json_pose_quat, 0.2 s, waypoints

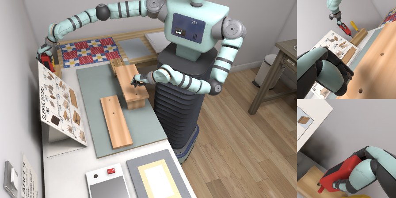R 561 -636 1055, 0 1 -100, 68 -73 -1, 35, tips 14 14 105, 16 61 105, 3 61 105. L 424 -112 1029, 4 -34 -94, -38 86 -33, 0, tips 18 -37 68, 14 -40 104, 5 -37 62. Base. Camera 1214 400 1867, -62 -34 -70, -52 85 5
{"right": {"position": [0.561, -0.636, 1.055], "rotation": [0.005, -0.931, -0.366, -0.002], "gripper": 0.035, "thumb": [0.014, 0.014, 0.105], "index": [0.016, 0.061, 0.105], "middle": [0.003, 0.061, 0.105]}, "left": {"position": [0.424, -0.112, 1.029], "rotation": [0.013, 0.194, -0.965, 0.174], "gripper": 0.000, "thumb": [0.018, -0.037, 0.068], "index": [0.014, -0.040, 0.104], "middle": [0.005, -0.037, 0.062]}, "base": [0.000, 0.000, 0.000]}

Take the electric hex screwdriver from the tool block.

{"right": {"position": [0.561, -0.636, 1.085], "rotation": [0.005, -0.931, -0.365, -0.003], "gripper": 0.021, "thumb": [0.019, 0.062, 0.080], "index": [0.017, 0.027, 0.090], "middle": [0.004, 0.041, 0.098]}, "left": {"position": [0.424, -0.111, 1.029], "index": [0.015, -0.039, 0.104]}}
